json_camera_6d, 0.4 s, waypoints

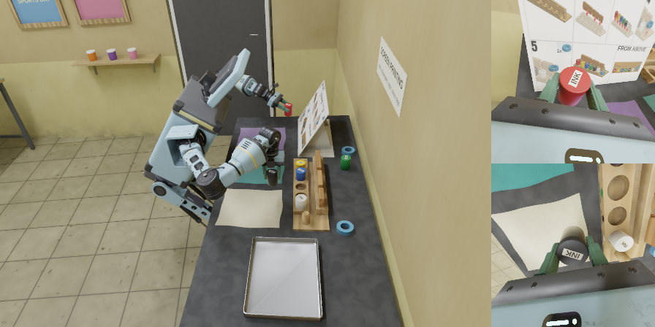R 118 56 1571, 9 81 58, 99 -1 -15, 48. L 260 -333 2133, 84 53 -11, -44 55 -71, 48. Base. Camera 1112, -9 -81 -58
{"right": {"position": [0.118, 0.056, 1.571], "rotation": [0.116, -0.587, 0.801, 0.989, -0.005, -0.147], "gripper": 0.048}, "left": {"position": [0.260, -0.333, 2.133], "rotation": [0.317, -0.645, -0.696, -0.444, 0.547, -0.709], "gripper": 0.048}, "base": [0.000, 0.000, 0.000]}

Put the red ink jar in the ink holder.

{"right": {"position": [0.175, 0.063, 1.566], "rotation": [0.116, -0.587, 0.801, 0.989, -0.005, -0.147], "gripper": 0.038}, "left": {"position": [0.248, -0.249, 2.016], "rotation": [0.282, -0.608, -0.742, -0.571, 0.515, -0.639], "gripper": 0.038}, "base": [0.000, 0.000, 0.000]}
